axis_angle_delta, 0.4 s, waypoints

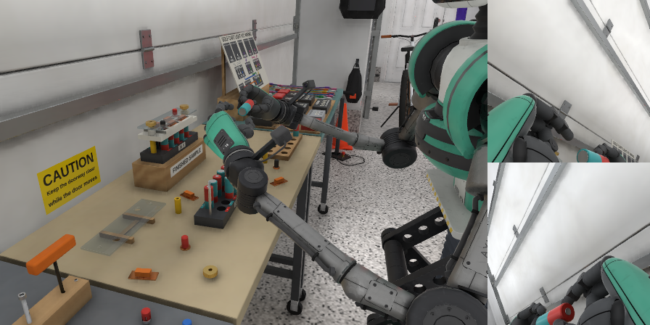R 491 -60 1089, 0 100 0, 82 0 57, 6, tips 16 33 124, 17 62 125, 6 45 62, -10 43 56, -22 42 51. L 490 34 1089, 1 -100 1, -82 -1 -58, 20, tips 16 -23 124, 16 -71 126, 6 -43 74, -10 -40 66, -22 -39 60. Base. Camera 278 766 1298, 24 -89 -38, -96 -27 0

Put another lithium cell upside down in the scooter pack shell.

right position: 0.0 -0.1 0.0; rotation: -0.97 0.24 0.11 0.1; gripper: 0.0; thumb: 0.3 2.7 -1.2; index: 0.4 -2.7 -1.3; middle: 0.0 -0.1 0.1; ring: 0.0 0.0 0.0; little: 0.1 0.0 0.0
left position: 0.0 -2.9 -0.1; rotation: -0.92 0.11 0.38 1.7; gripper: 1.9; thumb: 0.0 0.0 0.0; index: 0.0 0.0 0.0; middle: 0.0 0.0 -0.1; ring: 0.0 0.0 0.0; little: 0.0 0.0 0.0
base: 0.0 0.0 0.0
